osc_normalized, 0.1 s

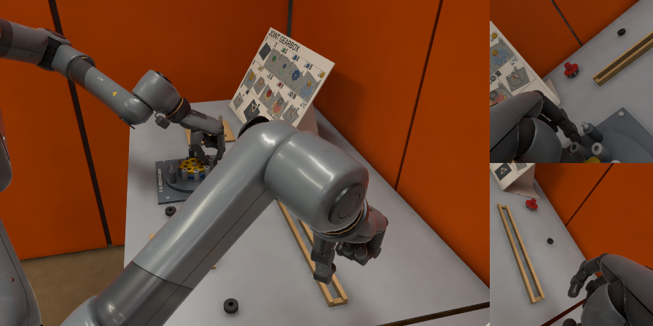R 479 -441 162, 0 0 -100, 96 28 0, 15, tips 17 24 108, 26 68 109, 6 44 75, -13 40 67. L 537 65 55, 6 -3 -100, -96 29 -7, 2, tips 16 -33 123, 25 -58 125, 6 -45 63, -14 -43 56. Base. Camera 170 -708 559, 44 73 -52, 86 -51 0

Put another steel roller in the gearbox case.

[0.000, 0.000, 0.000, 0.000, 0.000, 0.000, 0.69, 0.000, 0.000, 0.000, 0.000, 0.000, 0.000, 0.000, 0.000, 0.000, 0.000, 0.000, 0.000, 0.000, 0.000, 0.000, 0.000, 0.000, 0.000, 0.92, 0.000, 0.006, 0.000, 0.000, -0.007, 0.000, 0.000, 0.000, 0.000, 0.000, 0.000, 0.000, 0.000, 0.000, 0.000]
